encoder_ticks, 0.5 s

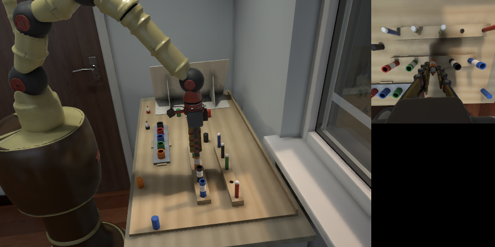R joints 16 25 33 83 1 39 -16, 615 -160 121, 1 1 -100, -1 -100 -1, 20. Torso joints 274. Base. Camera 526 -1025 732, 6 87 -49, 99 -10 -7
2226,2329,2420,2993,2057,2493,1866,20,274,0,0,2048

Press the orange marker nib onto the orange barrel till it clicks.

2227,2329,2421,2994,2057,2492,1866,38,274,0,0,2048
